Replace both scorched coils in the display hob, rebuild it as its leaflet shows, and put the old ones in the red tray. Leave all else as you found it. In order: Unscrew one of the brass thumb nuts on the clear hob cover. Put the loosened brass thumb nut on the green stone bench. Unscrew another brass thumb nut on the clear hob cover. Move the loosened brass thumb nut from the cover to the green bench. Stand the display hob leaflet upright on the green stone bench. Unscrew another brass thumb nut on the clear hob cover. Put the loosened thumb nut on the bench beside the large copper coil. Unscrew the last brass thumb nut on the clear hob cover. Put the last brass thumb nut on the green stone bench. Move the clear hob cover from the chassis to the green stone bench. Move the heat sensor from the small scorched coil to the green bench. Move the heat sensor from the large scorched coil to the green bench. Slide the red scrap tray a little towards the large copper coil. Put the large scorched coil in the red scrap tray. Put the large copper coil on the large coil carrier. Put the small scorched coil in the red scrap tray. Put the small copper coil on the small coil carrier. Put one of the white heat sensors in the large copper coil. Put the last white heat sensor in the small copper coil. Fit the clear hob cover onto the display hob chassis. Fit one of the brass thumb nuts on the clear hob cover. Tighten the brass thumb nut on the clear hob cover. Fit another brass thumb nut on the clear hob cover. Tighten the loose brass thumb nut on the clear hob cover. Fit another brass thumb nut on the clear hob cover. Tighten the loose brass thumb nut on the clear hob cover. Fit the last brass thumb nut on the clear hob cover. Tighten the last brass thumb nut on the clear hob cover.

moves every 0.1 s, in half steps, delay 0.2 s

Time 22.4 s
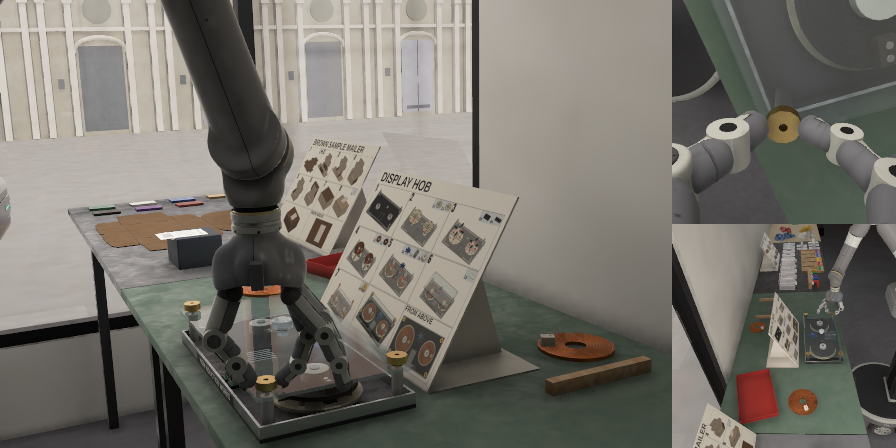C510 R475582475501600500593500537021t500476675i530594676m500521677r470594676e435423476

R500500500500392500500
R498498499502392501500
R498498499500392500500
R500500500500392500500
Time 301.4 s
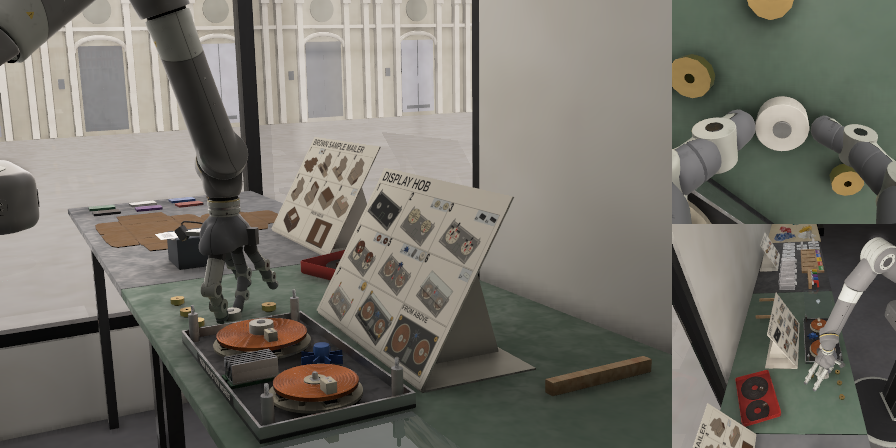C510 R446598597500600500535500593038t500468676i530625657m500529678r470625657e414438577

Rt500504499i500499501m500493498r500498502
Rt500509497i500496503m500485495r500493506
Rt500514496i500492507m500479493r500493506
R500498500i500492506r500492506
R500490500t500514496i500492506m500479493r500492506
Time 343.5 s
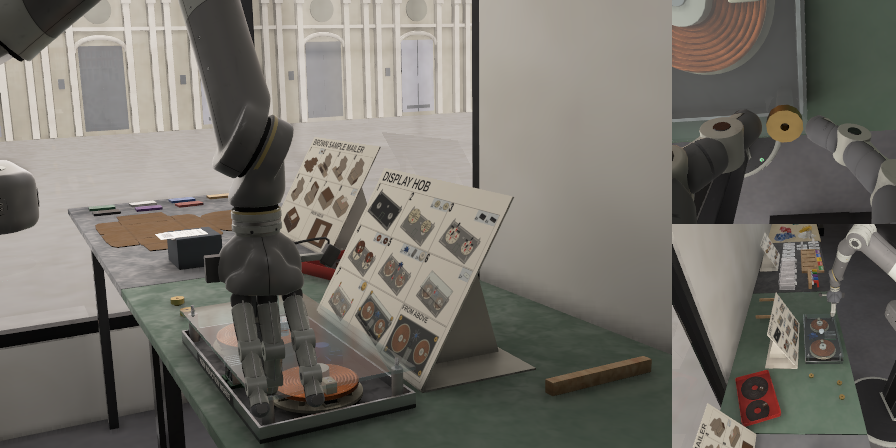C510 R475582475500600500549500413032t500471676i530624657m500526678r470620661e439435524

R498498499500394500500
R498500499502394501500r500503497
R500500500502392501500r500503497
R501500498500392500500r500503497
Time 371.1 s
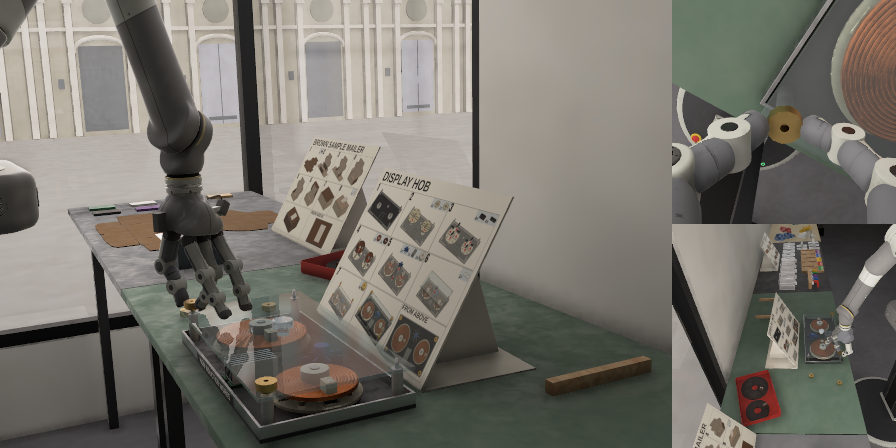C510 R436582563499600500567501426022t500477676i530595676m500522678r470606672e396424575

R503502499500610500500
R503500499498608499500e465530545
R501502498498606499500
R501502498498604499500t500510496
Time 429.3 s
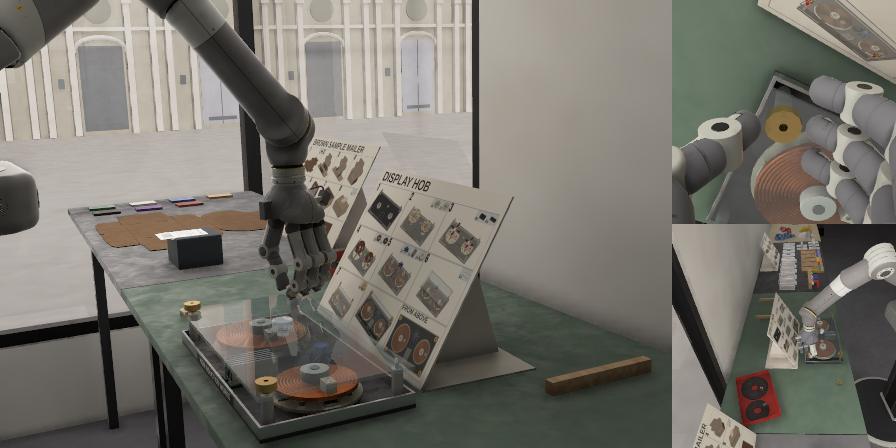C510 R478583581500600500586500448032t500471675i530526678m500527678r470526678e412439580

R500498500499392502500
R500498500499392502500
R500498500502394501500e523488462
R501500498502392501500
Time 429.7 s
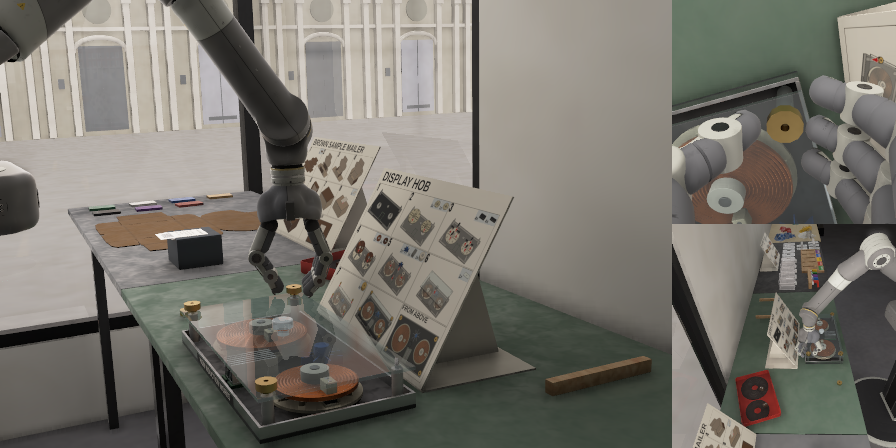C510 R478582582500600499596500529032t500471675i530526678m500527678r470526678e418435570

R500500500500392500500
R500500500500392500500
R498500499500392500500
R501500498500394500500
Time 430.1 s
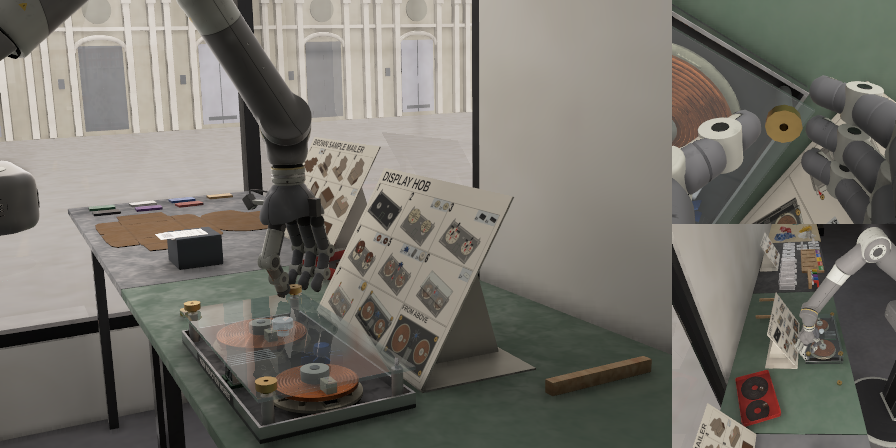C510 R477582582500600500532500595032t500471675i530526678m500527678r470526678e423433561

R500500500500392500500
R500500500500392500500
R500498500499392502500
R500498500499394502500
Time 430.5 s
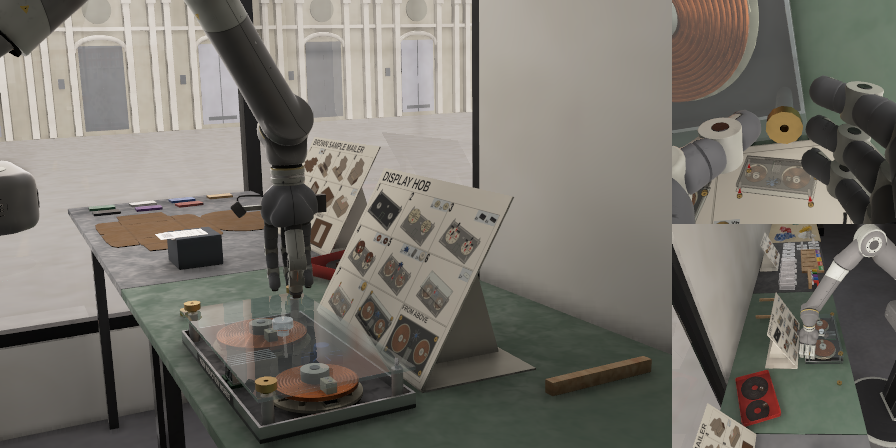C510 R478582581500600500460500592032t500471675i530526678m500527678r470526678e428432552

R500500500500394500500e518504469
R500502500500392500500
R500502500502392501500
R501502498502400501500
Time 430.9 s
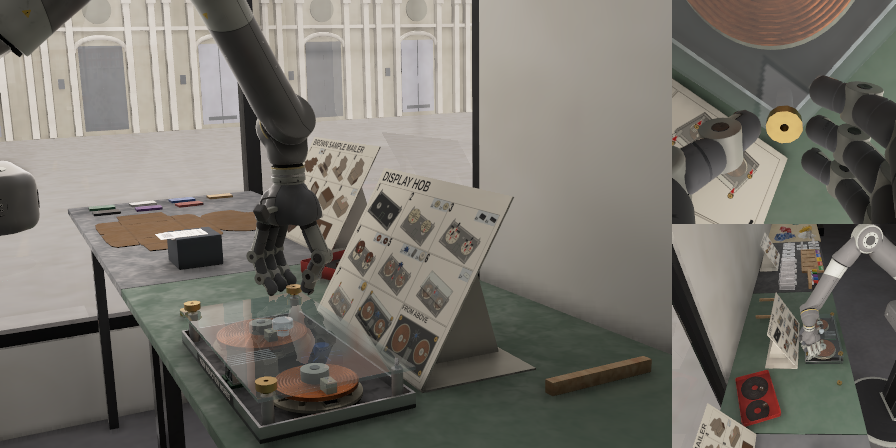C510 R478582582500600499405500532032t500471675i530526678m500527678r470526678e433433545

R501500498500440500500
R499500502500480500500
hold
hold
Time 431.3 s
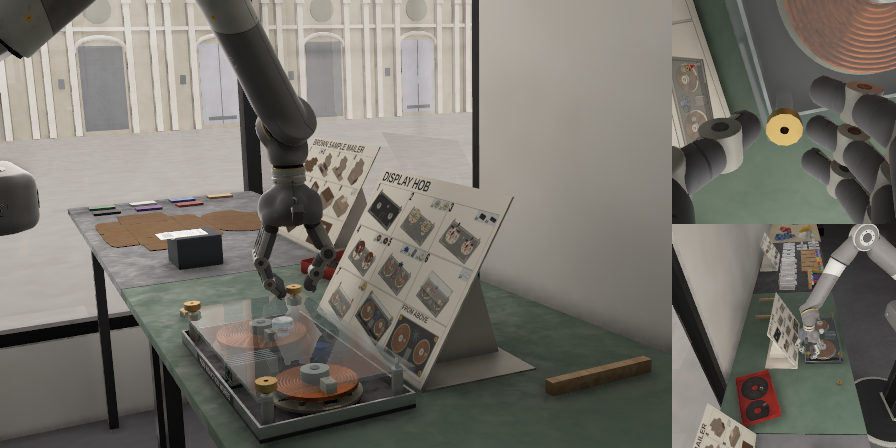C510 R478582581500600500401500483032t500471675i530526678m500527678r470526678e436435539

Rt500503500i500496500m500495499r500497500
Rt500510500i500495500r500496500
Ri500495500m500495500r500496500
Rt500504500i500495500m500496500r500496500
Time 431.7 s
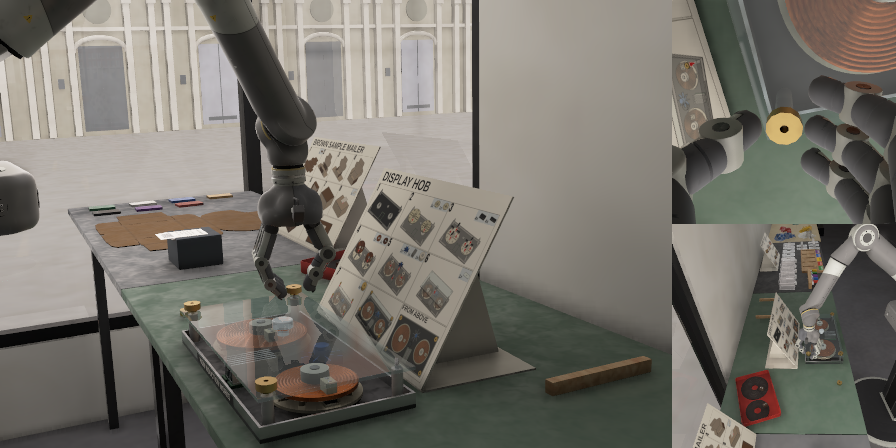C510 R478583581500600500401500484026t500474675i530523678m500523678r470524678e436435539

Rt500498500i500495500m500501500r500496500
R498500499r500496500
Rt500505499i500499500m500497500r500499500
Rt500513496i500497498m500493498r500497499
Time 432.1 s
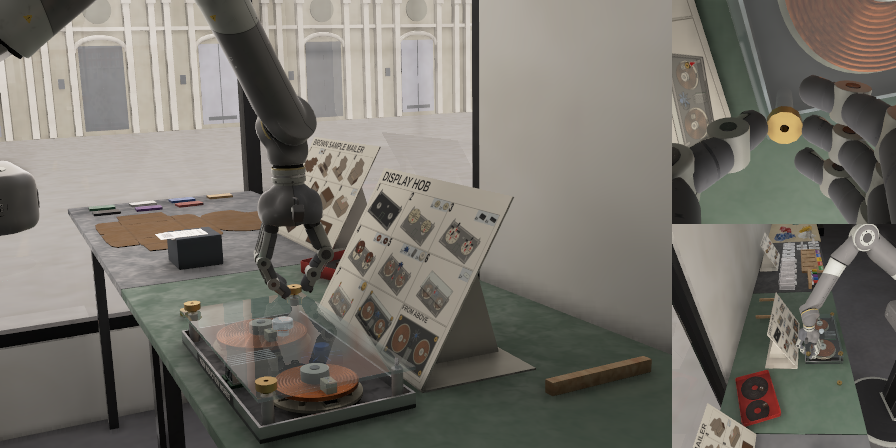C510 R478582581500600500401500484025t500475676i530518678m500524678r470519678e436435539

Rt500519493i500494497m500489497r500494497
Rt500519492i500493497m500489496r500494497
R498500499500508500500t500518493m500487496r500495498
R496500500500546500500
R494500499500588500500m500486496e482492536
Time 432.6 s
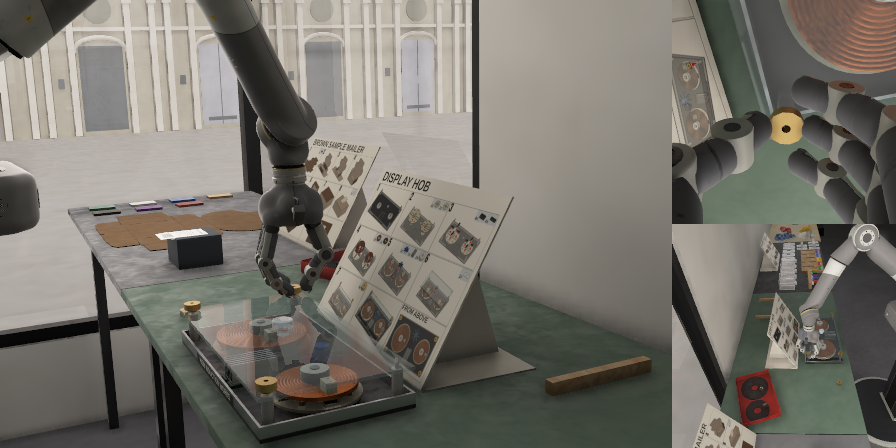C510 R478583582500600500401500485020t500480675i530512675m500523678r470513675e436435539

R494500499500608500500i500499500m500485495
R496500500500612500500
R495500502500612500500
R496500503500610500500i500499500
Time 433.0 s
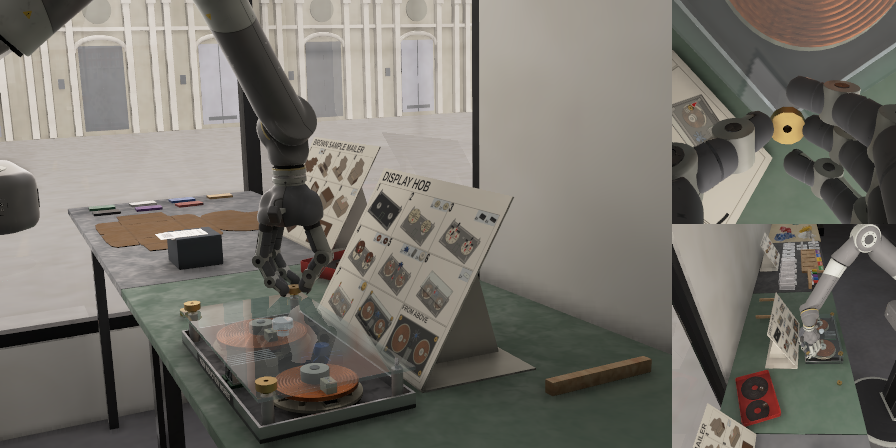C510 R478583581500600500413500549020t500480675i530510675m500524678r470511675e432433547

R496500503500612500500t500516494
R498500504500612500500e474502548
R498500504500612500500
R500500504500610500500
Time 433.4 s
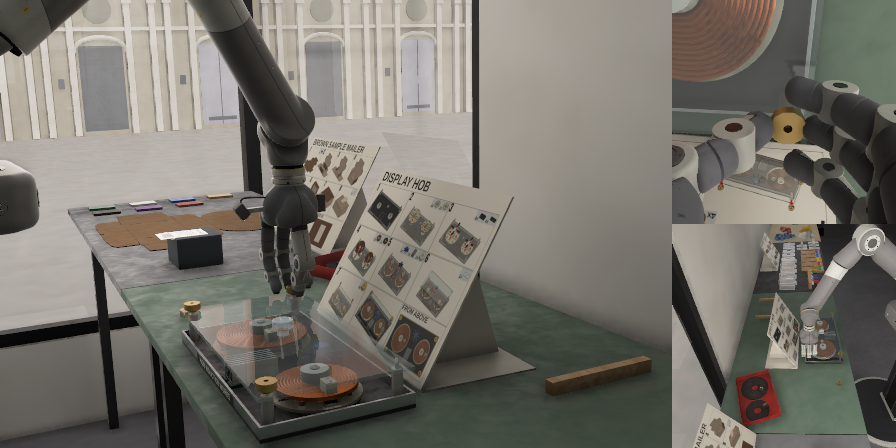C510 R478583581500600500479500598020t500481675i530509675m500524678r470511675e427433555

R500500504500610500500t500514494i500501500
R503500504500612500500t500514495r500500501
R503500504500612500500t500513495
R503500504498612499500i500501501m500485496
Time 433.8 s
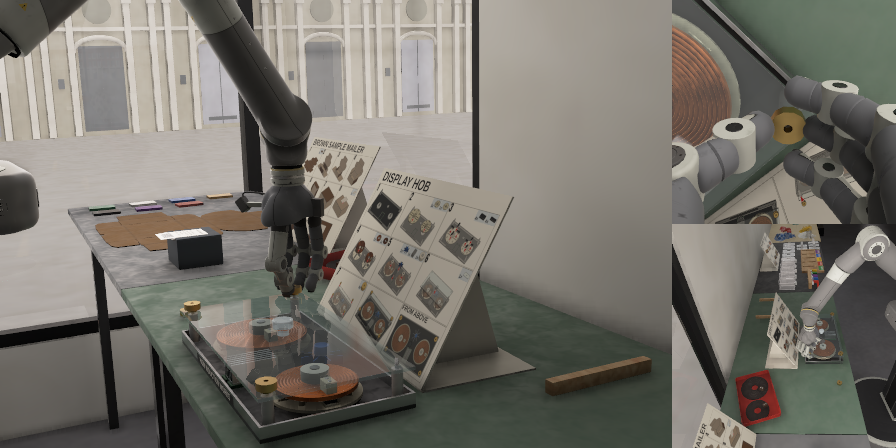C510 R477583581500600500560500580020t500480675i530509675m500524678r470511675e422434564

R504500502498610499500
R504500500501610498500t500512496m500486496r500501500e470518548
R504502500501612498500
R505500498498612499500t500511496i500501500m500487496
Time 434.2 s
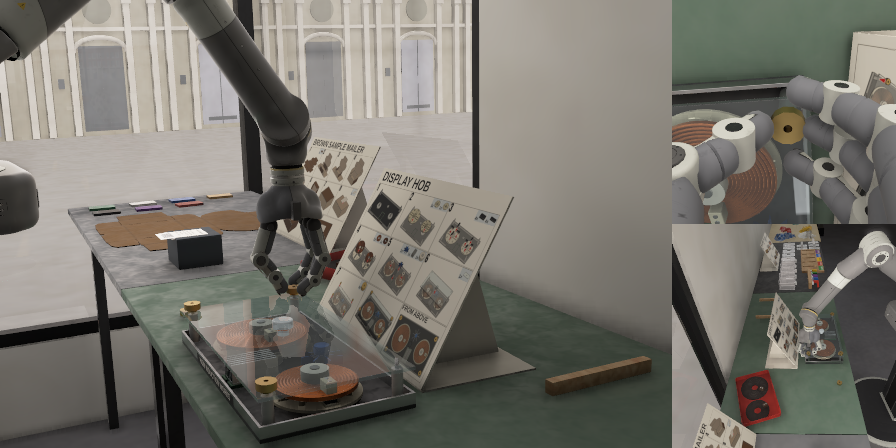C510 R477583582499600500600501508020t500480675i530511676m500524679r470512675e416436574

R504502497498612499500r500501500
R504502497500612500500t500510496
R503500495500610500500
R503502495498610499500
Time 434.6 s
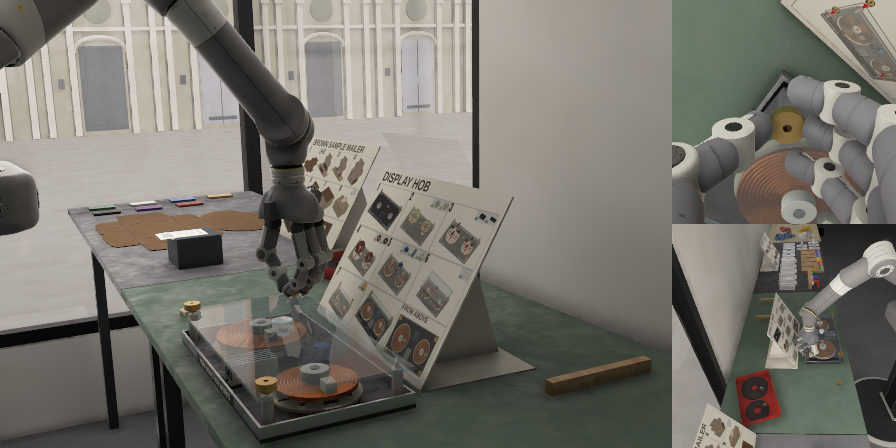C510 R477583582500600500572500430020t500480676i530511676m500524679r470513676e410442584

R500502496498612499500t500512495
R500502496498612499500t500513495
R500502496500612500500t500514495i500499500
R498502495500612500500m500487496r500499500e471548541
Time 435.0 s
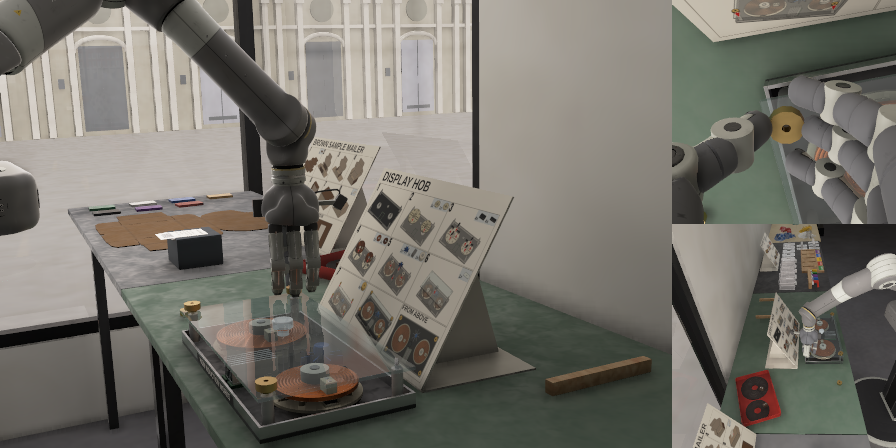C510 R478583582500600500495500400020t500479676i530512676m500523678r470513676e403449593

R498502495500612500500
R497502496498610499500
R497502496499610502500
R497502496499612502500
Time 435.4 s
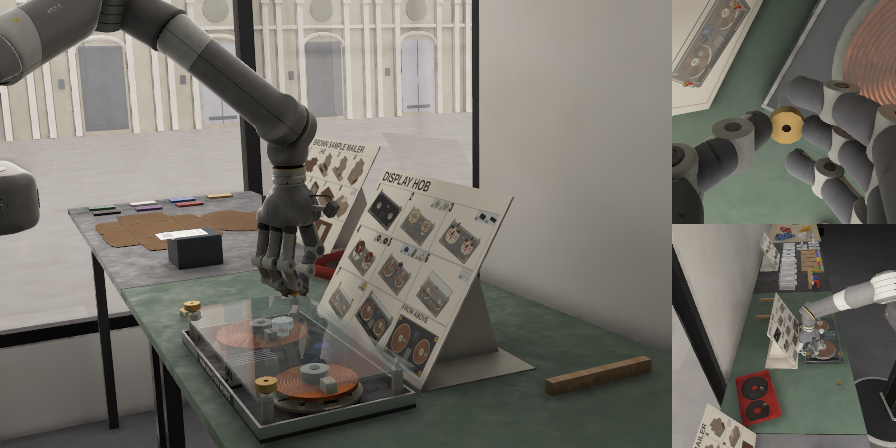C510 R478583582500600500422500438020t500479676i530511676m500523678r470512676e397459601

R496502498500610500500t500512495i500501500m500488496r500501500
R496500498500602500500t500512496
R496502500500566500500t500511496
R497502501t500512496
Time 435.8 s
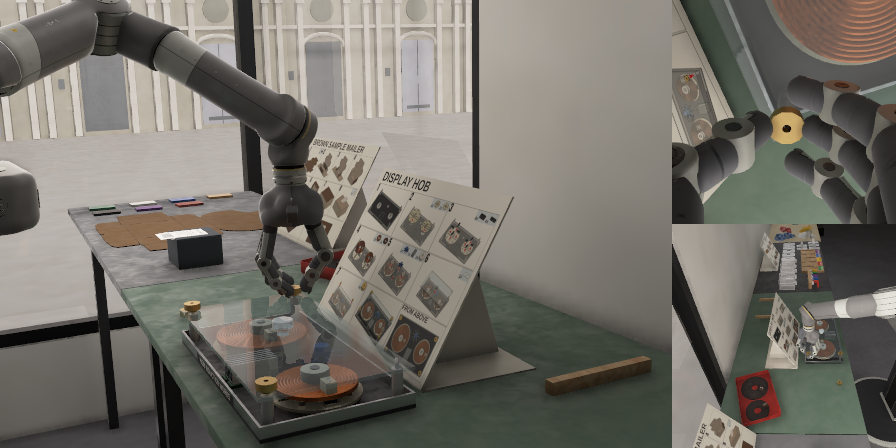C510 R478583581500600500401500517020t500479676i530511676m500523679r470513676e393469606

hold
hold
R500500500500500500500
hold
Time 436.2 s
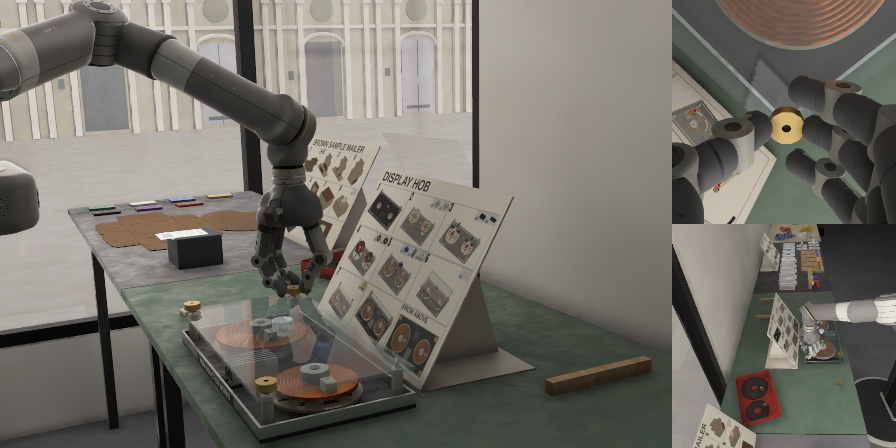C510 R478583581500600500406500535020t500480676i530511676m500524679r470513676e392471607

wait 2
R500500500
hold
Rt500512496i500499500m500486496r500499500
hold
Rt500509497m500489497
R497500501t500503499i500501500m500496499r500501500
R495500502t500499500m500501500
R495500502499498502500t500498500i500503500m500502500r500503500
R497500501499494502500t500498499i500504500m500504499r500504500
R500500500500482500500t500497499i500505500m500505500r500505500
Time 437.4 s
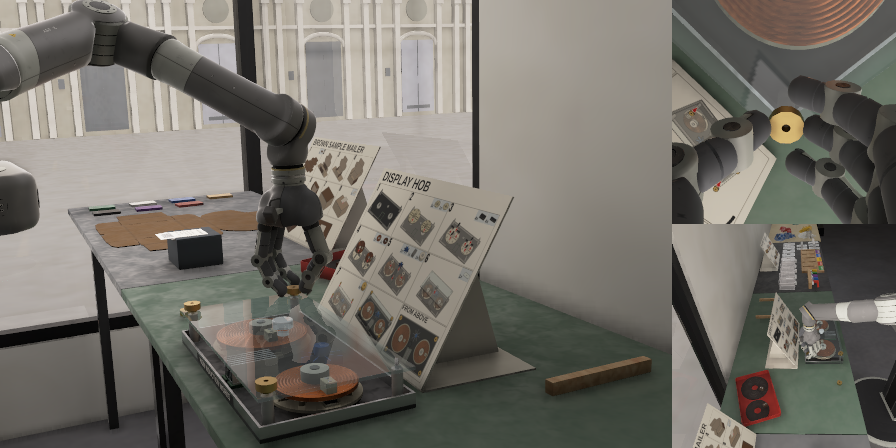C510 R478582581500600500406500534024t500477676i530512676m500525679r470514676e392471607

R500500500500468500500t500495499i500510501r500509501
R498500499500444500500t500494500i500510502m500499500r500508502
R500500500500420500500t500497500i500508502r500507502
R500500500500404500500i500505501
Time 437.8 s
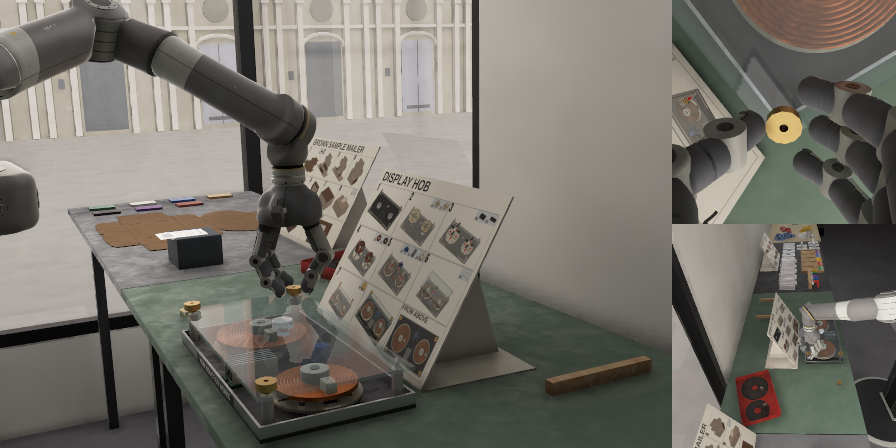C510 R478583582500600500400500508033t500472676i530521677m500529679r470522676e394467606

R501498498500396500500
R501498498500392500500
R500500500500392500500r500501500
R500500500500392500500
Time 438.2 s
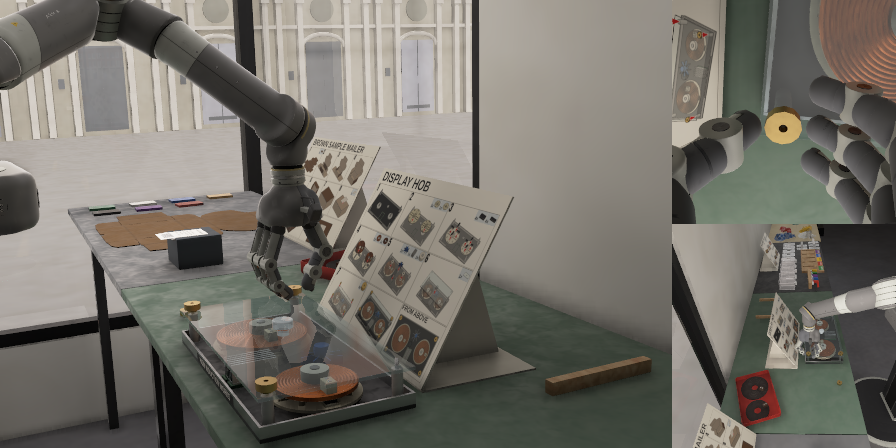C510 R478583581500600500424500435032t500471676i530526678m500527678r470526678e399457599

R500498500500392500500e526462466
R500498500500392500500
R500500500499392502500
R500500500499392502500
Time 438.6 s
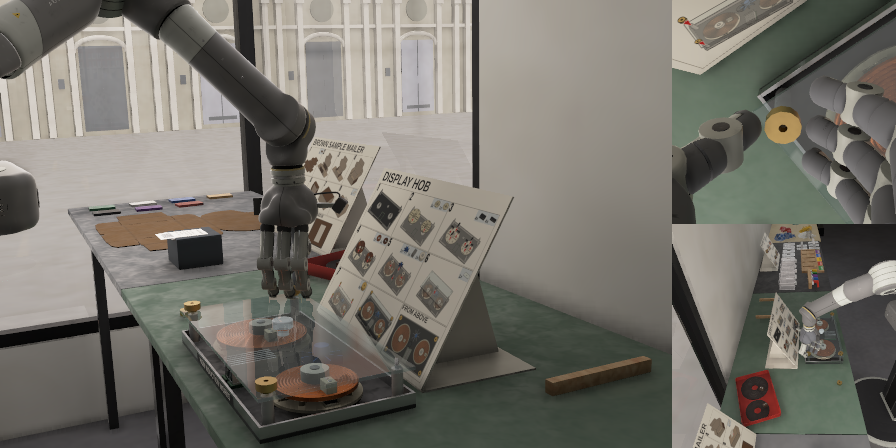C510 R478583581500600500498500400032t500471676i530526678m500527678r470526678e404448592

R500500500502392501500
R498498499502392501500
R498498499500394500500
R500500500500392500500
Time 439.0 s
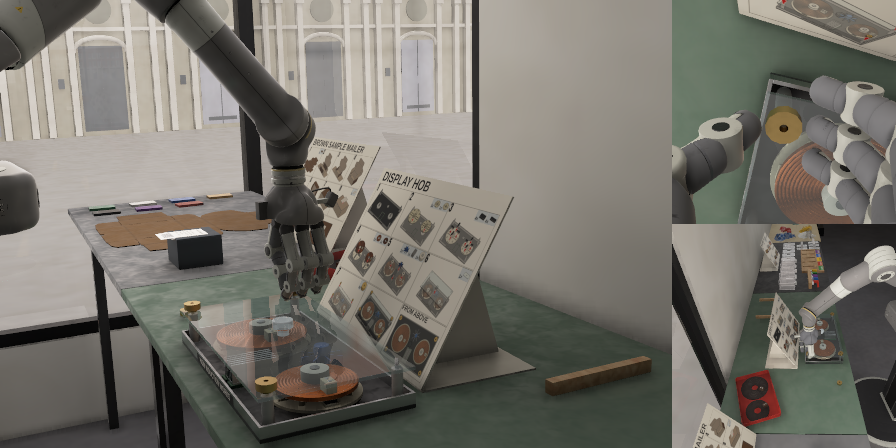C510 R478583581500600500573500432032t500471676i530526678m500527678r470526678e411440582

R500500500500392500500e526484461
R501498498500392500500
R500500500499394502500
R502498501499394502500
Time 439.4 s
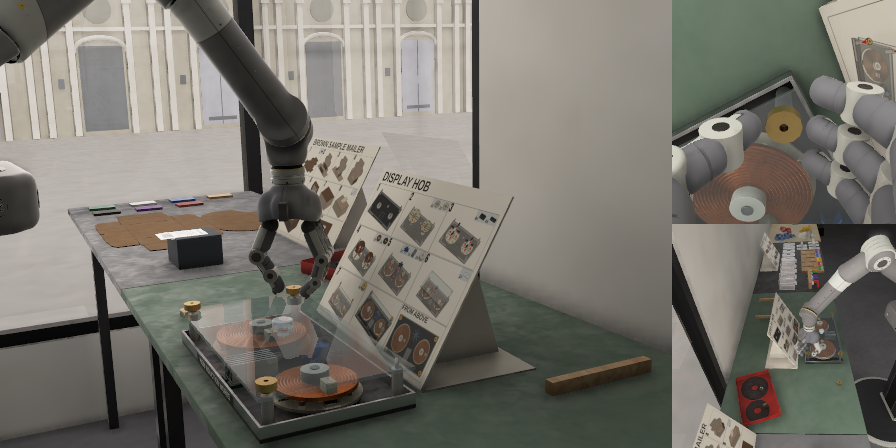C510 R477583581500600500600500509032t500471676i530526678m500527678r470526678e417436573

R500500500500392500500
R498500499502392501500
R498500499502392501500
R501500498500392500500
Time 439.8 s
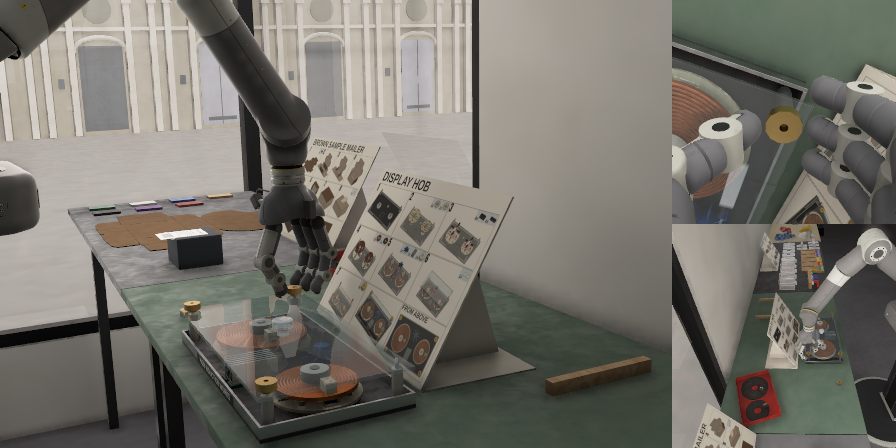C510 R477583582500600500560500580032t500471676i530526678m500527678r470526678e422433563

R500500500500392500500e519498469
R500500500499394502500
R500500500500394500500
R500500500500392500500
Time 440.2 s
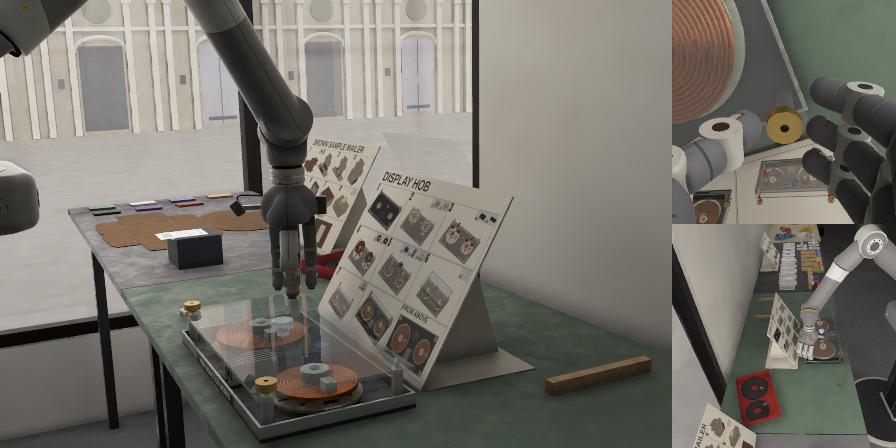C510 R478583582500600500470500596032t500471676i530526678m500527678r470526678e427433555

R501500498500392500500
R500500500500392500500
R500500500500392500500
R500500500500394500500
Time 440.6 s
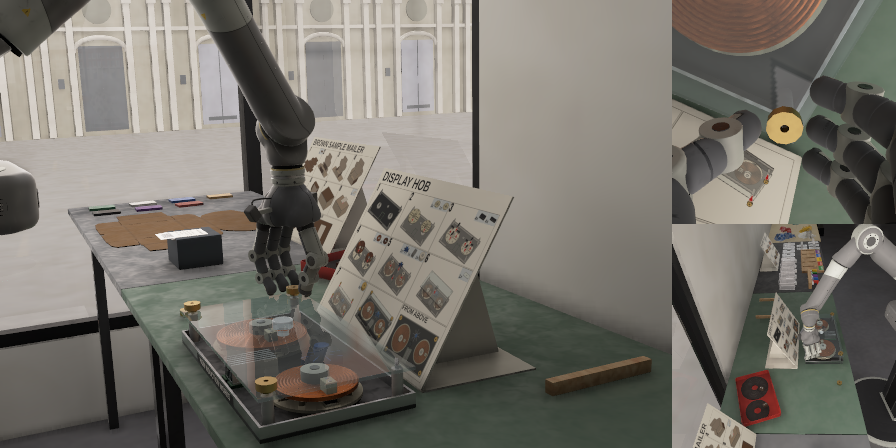C510 R478583581500600500414500550032t500471676i530526678m500527678r470526678e432433546

R500502500499400502500
R500500500499438502500
hold
hold
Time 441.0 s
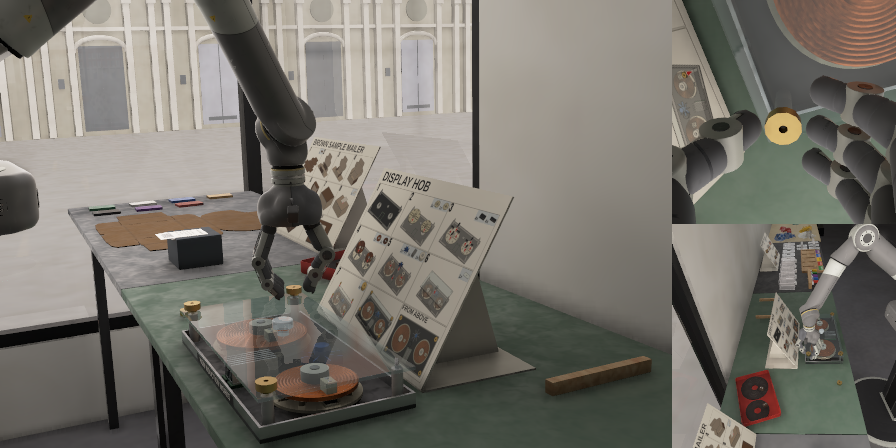C510 R478583581500600499401500484032t500471676i530526678m500527678r470526678e436435539

hold
Rt500504500i500497500m500495499r500497500
Rt500510500i500491500m500494499r500491500
Rt500504500i500496500m500495500r500496500
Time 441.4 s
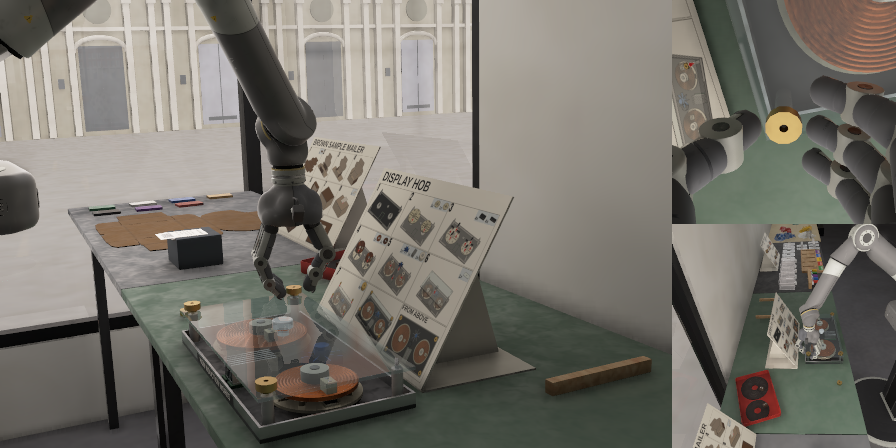C510 R478583581500600499401500484028t500473676i530525678m500524678r470525678e436435539

Ri500496500m500496500r500496500
Rt500503499i500499500m500499500r500499500
Rt500511496i500496499m500496498r500496499
Rt500518493i500493497m500492497r500493497
Rt500519492i500492497m500490496r500492497
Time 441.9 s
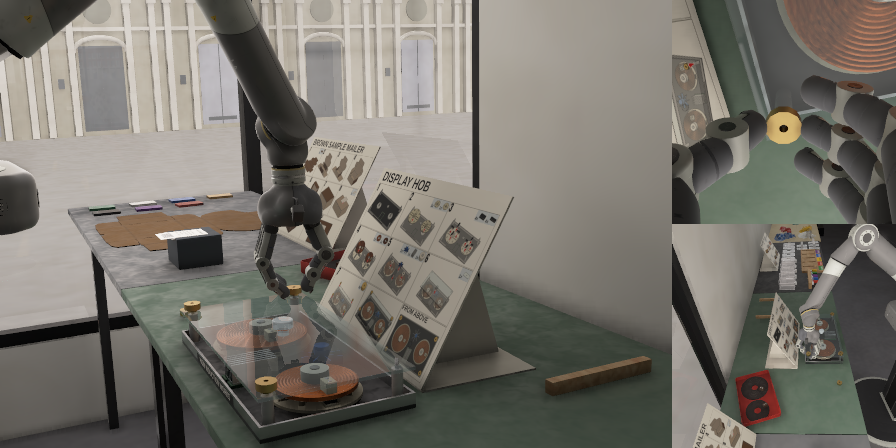C510 R478583581500600499401500484023t500476676i530519678m500522678r470519678e436435539

R498500499500506500500t500517493m500489496
R496500500500546500500t500516494m500488496e488494521
R494500499500590500500m500487496r500498500
R494500499500608500500i500499500
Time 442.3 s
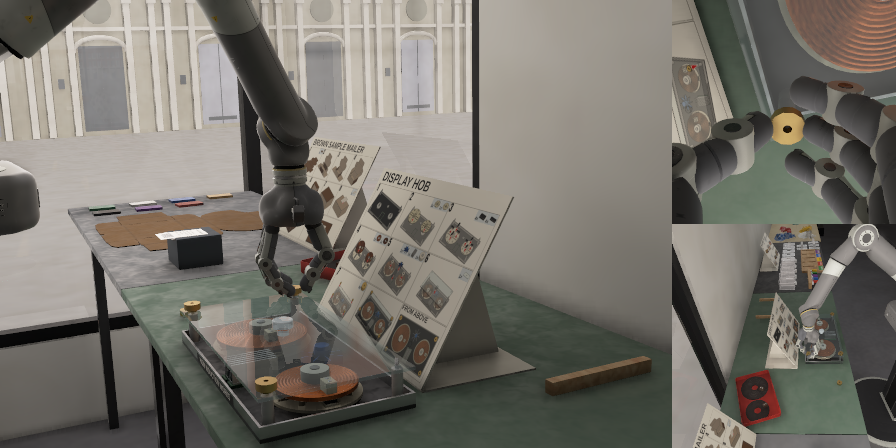C510 R478583581500600500400500499020t500480674i530512675m500524678r470512675e435435541

R496500500500610500500m500486496
R495500502500612500500i500499500
R496500503500612500500r500499500
R496500503500610500500m500485496e475498546
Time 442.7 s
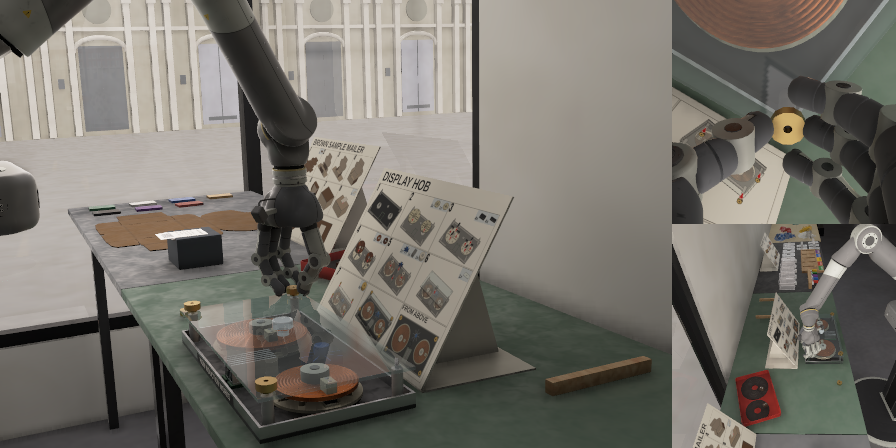C510 R478583581500600500441500580020t500480675i530511675m500524678r470511675e431433548

R498500504500612500500
R498500504500612500500i500499500
R500500504498612499500
R500502504498610499500
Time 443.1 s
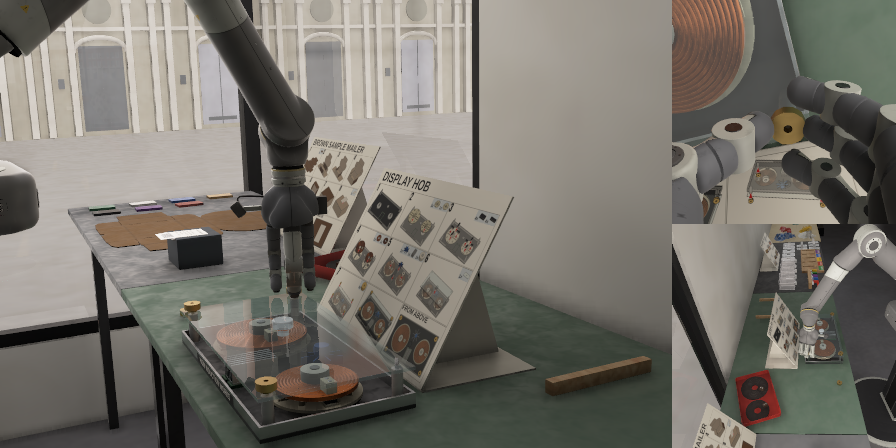C510 R477583581500600500522500598020t500480675i530510675m500524678r470510675e426433557

R502502505500610500500
R503500504501612498500
R504500502498612499500
R504502502498612499500e471516550
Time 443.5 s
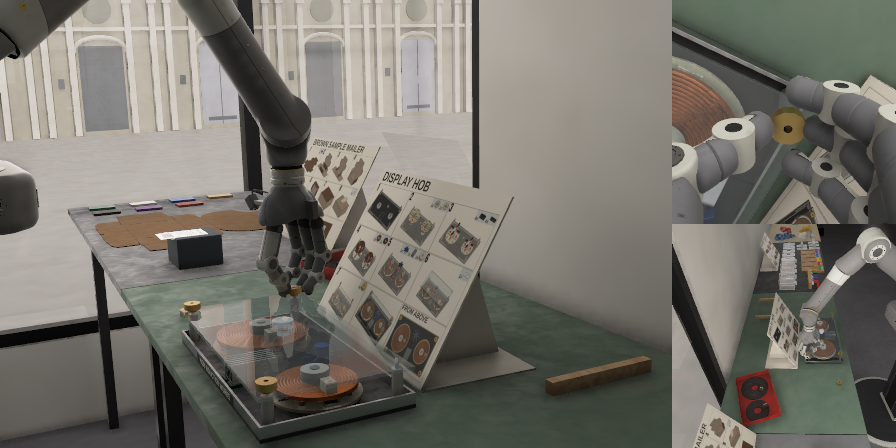C510 R477583581500600500582500557020t500480675i530510675m500524678r470510675e421434566

R504502500501610498500
R504502500501610498500
R505502498500612500500t500514495m500484495
R505502498498612499500
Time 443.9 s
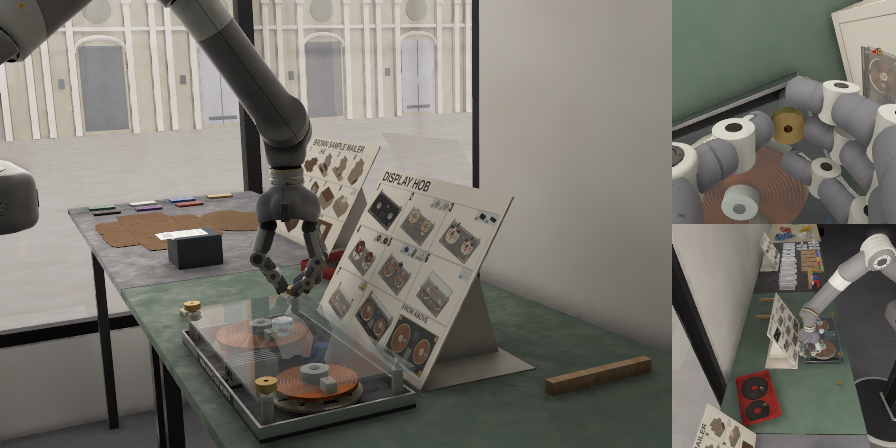C510 R477583582500600500597500477020t500481675i530510675m500524678r470510675e415437576

R504502495498612499500e468532551
R503502495500612500500
R503502495500612500500t500514495i500501500m500485495
R501502494498612499500t500513495r500501500
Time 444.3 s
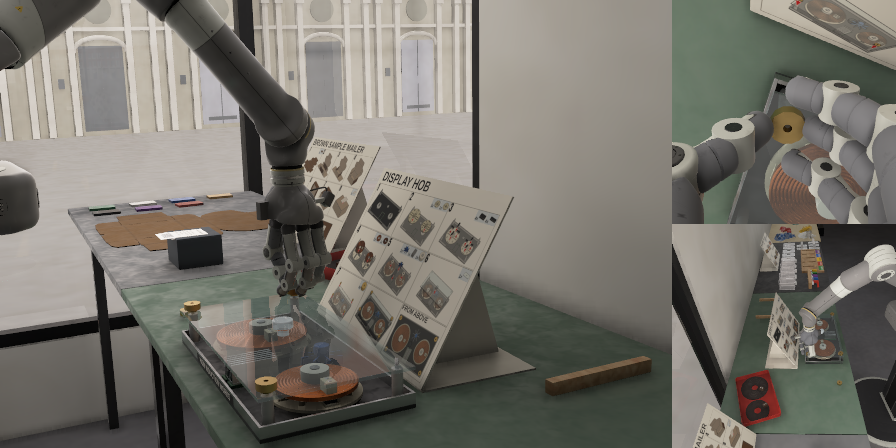C510 R477583582500600500536500407020t500480675i530510675m500524678r470510675e408443586

R501502494498610499500
R499502493500610500500
R498502495500612500500e471548541
R498502495499612502500
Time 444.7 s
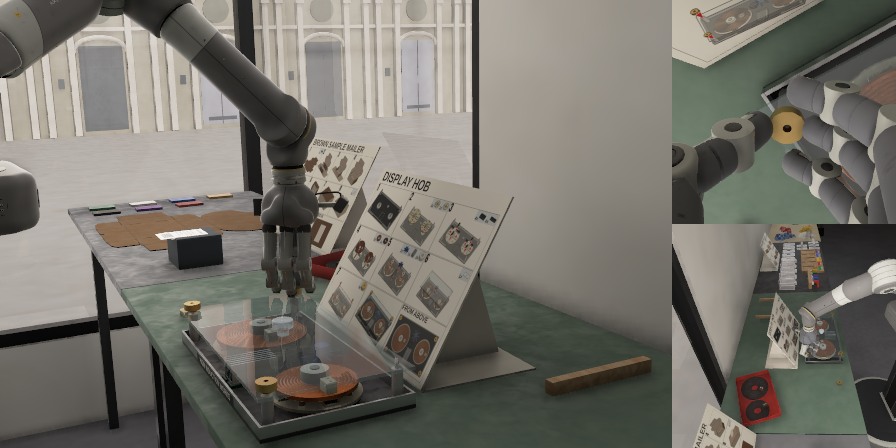C510 R478583582500600500464501407020t500480675i530511675m500523678r470511675e402451595

R497502496497610501500
R495502496498612499500
R495502496500612500500
R496502498500610500500t500515494r500499500
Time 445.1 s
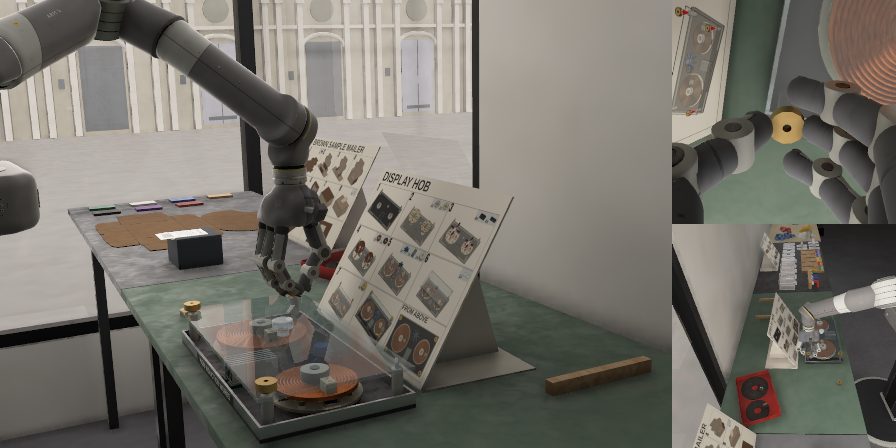C510 R478583582500600500406500465021t500479675i530511675m500523678r470511675e396462603

R496502498499604502500
R496502498499566502500
R494504495500524500500t500516494i500499500
R494502495500506500500m500485495
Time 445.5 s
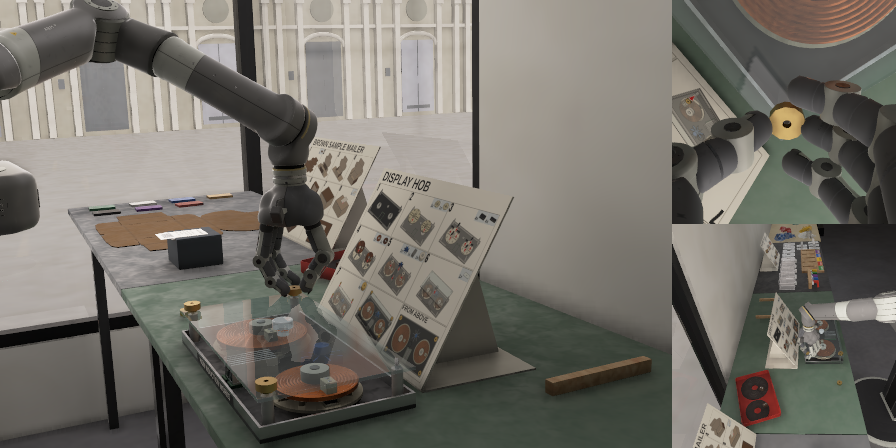C510 R478583582500600500406500533020t500479675i530511675m500523678r470510675e393470607

Rt500515495
Rt500514495
R500500500500500500500t500513495i500501500
hold
